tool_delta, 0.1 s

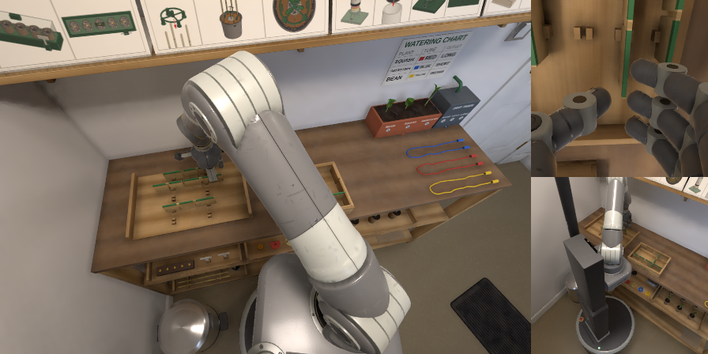R -201 771 515, -2 99 11, -21 -11 97, 14, tips 0 -20 176, 30 18 178, 0 17 178, -30 17 178. Base. Head 5 58. Camera 885, 0 85 53, 100 0 0

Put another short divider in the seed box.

R540520502499501500499t500500500i500501500m500500500r500500500 B500500500 E501500
